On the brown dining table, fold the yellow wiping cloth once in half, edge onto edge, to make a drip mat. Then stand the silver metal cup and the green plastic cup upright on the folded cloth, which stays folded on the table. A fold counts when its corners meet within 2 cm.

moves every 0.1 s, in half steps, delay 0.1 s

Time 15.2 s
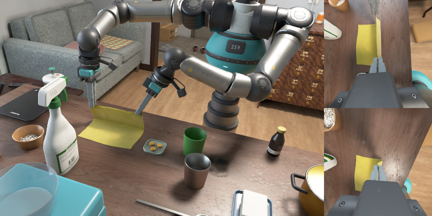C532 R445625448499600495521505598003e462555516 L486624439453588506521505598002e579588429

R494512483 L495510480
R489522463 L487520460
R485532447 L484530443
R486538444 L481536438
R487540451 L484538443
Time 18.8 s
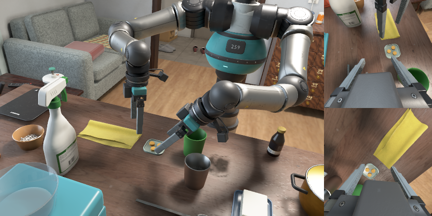C532 R490622418499600498468502595080e467569483 L510620394444579524541501591080e601583414

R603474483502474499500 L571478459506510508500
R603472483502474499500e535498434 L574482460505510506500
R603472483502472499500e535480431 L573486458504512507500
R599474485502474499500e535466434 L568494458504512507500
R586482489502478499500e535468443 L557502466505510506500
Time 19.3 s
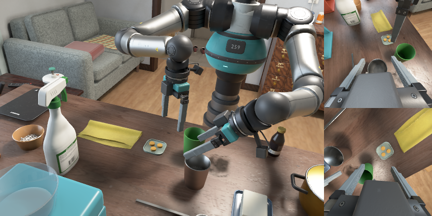C532 R518614414499600499445500584080e476568465 L530614383442574534551501586080e611580410

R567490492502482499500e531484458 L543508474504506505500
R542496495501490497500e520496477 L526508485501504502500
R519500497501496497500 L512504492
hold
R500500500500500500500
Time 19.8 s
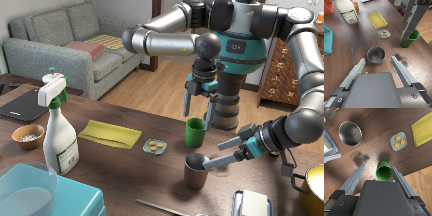C532 R534612412500600500434500575080e483564455 L540615376441571539555501583080e613577409

hold
L500500500
R500500504 L498502501
R506502522 L491510500
R511506541 L485522501
R513512554 L478528504
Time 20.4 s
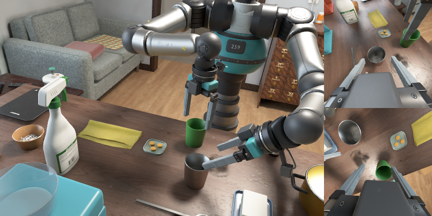C532 R535612414500600500434500575080e482564455 L539617376441571539555500583080e612577409

R513520558 L473532509
R509536540 L473534513
R503554516 L474532515500500500500
R502562504 L475532517
R501562502 L476530514
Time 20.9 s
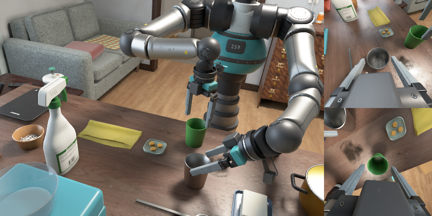C532 R537620425500600500434500575080e480570460 L532625379441571539556500583080e606579411

R501550502 L481522511
R500536500 L490512507
R500518500 L495506504
R500506500 L498502501
hold
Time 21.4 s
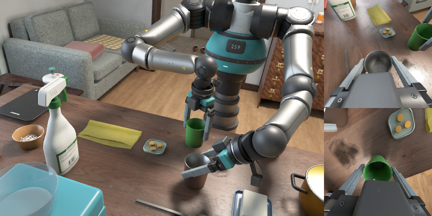C532 R537632425500600500434500575080e481575462 L528630382441571539556500583080e604581413

R500500500500500500497 L500498500500500500497
hold
R500500500500500500497
R499500498500500500497 L500502500500500500497
hold
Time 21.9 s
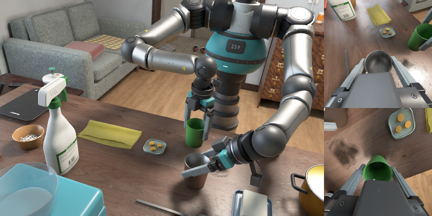C532 R537632425500600500434500575076e481575462 L528630382441571539556500583077e604581413

R500498500500500500497 L500500500500500500497
hold
R500500500500500500497 L500500500500500500497
hold
R500500500500500500497
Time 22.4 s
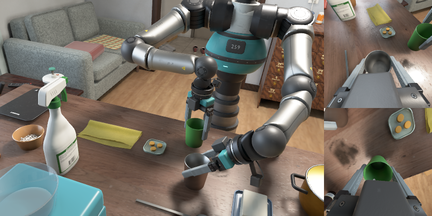C532 R537632425500600500434500575070e481575462 L528630382441571539556500583071e604581413

R500498500 L500496500
R500486500 L500484500
R500468500 L500468500
R500454500 L500454500
R500448500 L500448500
R500458500 L502458499
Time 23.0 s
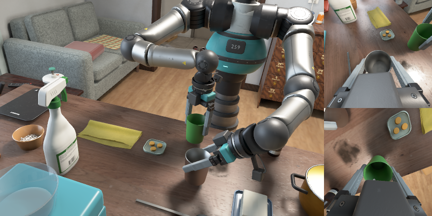C532 R537626425500600500434500575070e480573461 L528624382441571539556500583071e605580412

R500474500 L500474500
R502488499e498488496 L500488500
hold
hold
R500500500
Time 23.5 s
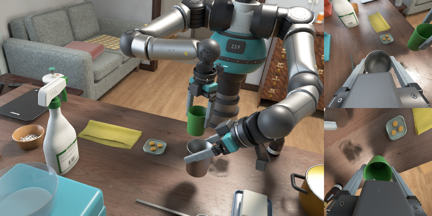C532 R537619425500600500434500575070e480569460 L528617382441571539556500583071e606578411

R496498502 L497500504
R474498506 L485496514500498500500
R446496513 L468492525500496500500
R419496522 L450490538500494500500
R401498526 L439492548500492500500e489516510
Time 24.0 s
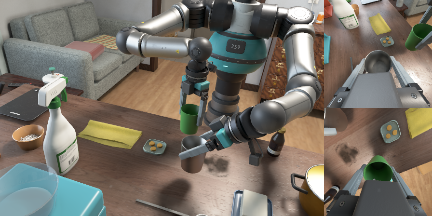C532 R529619427500600500434500575070e476568465 L523616386440571538554500584071e606580411

R392500526 L434498552500492500500e485514510
R392500524 L431500554500492500500
R391502522 L431498554501492502500
R392504521 L431498554501490502500
R393504519 L432502553500490500500
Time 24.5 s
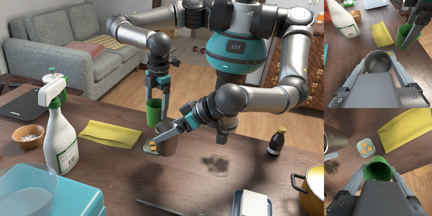C532 R500619433501600500434500575070e464563488 L505615400438571533547500588071e600584415

R391504518 L431502554500492500500
R390506516 L431502554500492500500
R391506513 L432506553500492500500
R390506507 L432508553500490500500
R392506502 L432510553500490500500
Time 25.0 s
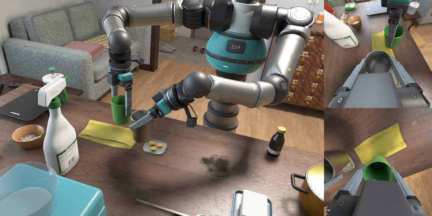C532 R470621437501600501434500575070e461558504 L486616415435571528540500592071e589586421

R402504495 L433512550500492500500
R421504488e500498482 L439520548500492500500
R455508480 L453530536498494501500
R486516476 L471538523499494503500
R501532484 L487538509
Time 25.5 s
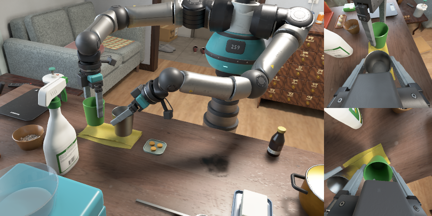C532 R450623434501600500434500575070e461558501 L470622427433571523533500594071e576586429

R504542494 L495534503
R502538499 L498526501
R502526499 L500520500
R502514499 L502510499
hold
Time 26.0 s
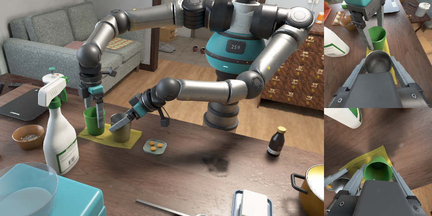C532 R451631433501600500434500575070e462561498 L469629428432570522532501595071e575588433

hold
R500502500500500500510 L502506499501500497509
hold
hold
hold
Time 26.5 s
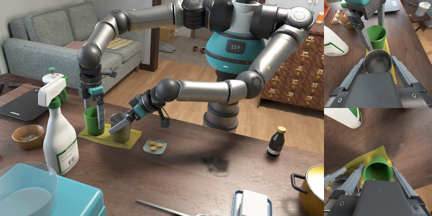C532 R451632433500600500434500575080e462561498 L469630428433571523532500595080e575588433

R500496500 L500496500
R500482500 L500480500
R500466500 L502460499
R500448500 L505440497
R501436502 L510428497
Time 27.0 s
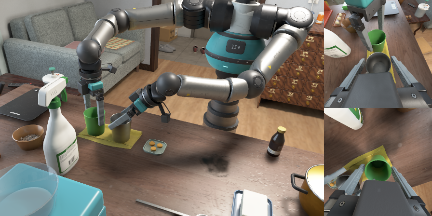C532 R451627433500600500434500575080e462560499 L469624428433571523532500595080e575587432

R500434513 L525436492
R498442528 L542452486
R497452548 L565470479e558508463
R497462566 L585484474
R496468578 L594494470
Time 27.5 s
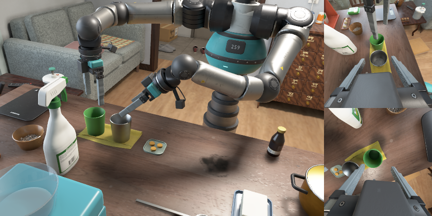C532 R450611441500600500434500575080e461555506 L481610424433571522532500595080e583586424

R495472580 L594500470
R494476579 L591502471
R496480573 L584502472
R496486555 L565502479
R498490537 L542502486
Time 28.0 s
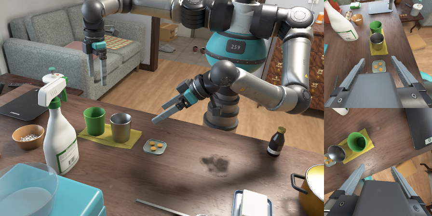C532 R449604462500600500434500575080e464547526 L506610416433570522532500595080e606591418

R498496519 L521502492
hold
hold
hold
hold
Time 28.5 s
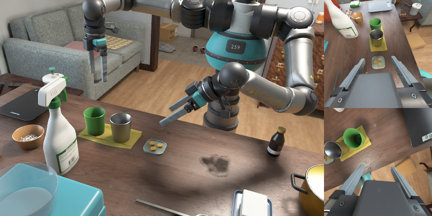C532 R448604465500600500434500575080e465545530 L510610415433570523532500595080e611592418

hold
hold
hold
hold
hold
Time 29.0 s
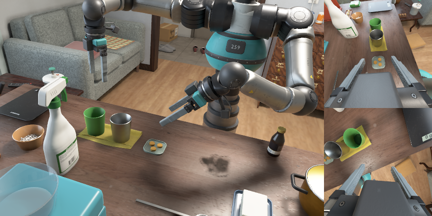C532 R448603465500600500434500575080e465545530 L510610415433571523532500595080e611592418

done
